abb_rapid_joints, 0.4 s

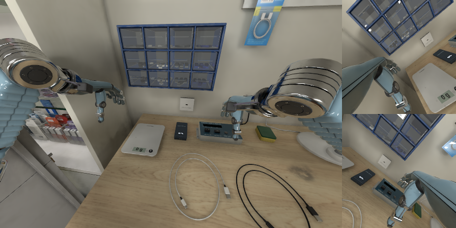R joints 66 60 -23 132 53 -106 63, 523 -147 186, 0 0 -100, 100 0 0, 108, tips 16 23 126, 25 155 127, 7 155 127, -11 156 122, -28 156 103. L joints 42 67 13 125 63 -102 36, 513 299 213, 0 0 -100, -100 0 0, 108, tips 16 -23 126, 25 -155 127, 6 -155 127, -11 -156 122, -28 -156 103. Torso joints 305. Camera 164 13 433, 84 13 -53, 15 -99 0
T_ROB_R: MoveAbsJ [66.0,59.6,-22.7,132.3,53.3,-106.3,63.1], vmax, fine, tool0;
T_ROB_R: g_MoveTo 108.0;
T_ROB_R: Set_thumb [16.1,22.8,126.3];
T_ROB_R: Set_index [24.9,155.3,127.3];
T_ROB_R: Set_middle [6.6,155.1,127.3];
T_ROB_R: Set_ring [-11.4,155.8,122.5];
T_ROB_R: Set_little [-28.0,155.9,103.0];
T_ROB_L: MoveAbsJ [41.6,67.3,13.1,125.0,62.8,-101.7,36.1], vmax, fine, tool0;
T_ROB_L: g_MoveTo 108.0;
T_ROB_L: Set_thumb [16.1,-22.9,126.4];
T_ROB_L: Set_index [24.9,-155.2,127.3];
T_ROB_L: Set_middle [6.5,-155.1,127.3];
T_ROB_L: Set_ring [-11.4,-155.8,122.4];
T_ROB_L: Set_little [-28.0,-155.7,103.1];
Set_torso [305.0];

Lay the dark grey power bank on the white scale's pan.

T_ROB_R: MoveAbsJ [66.2,60.2,-23.7,132.2,53.6,-104.8,62.9], vmax, fine, tool0;
T_ROB_R: g_MoveTo 94.6;
T_ROB_R: Set_thumb [16.1,33.2,128.4];
T_ROB_R: Set_index [24.9,143.3,127.3];
T_ROB_R: Set_middle [6.6,143.1,127.3];
T_ROB_R: Set_ring [-11.4,143.8,122.5];
T_ROB_R: Set_little [-28.0,146.7,106.2];
T_ROB_L: MoveAbsJ [41.3,67.2,13.0,125.0,62.6,-101.5,36.0], vmax, fine, tool0;
Set_torso [306.6];
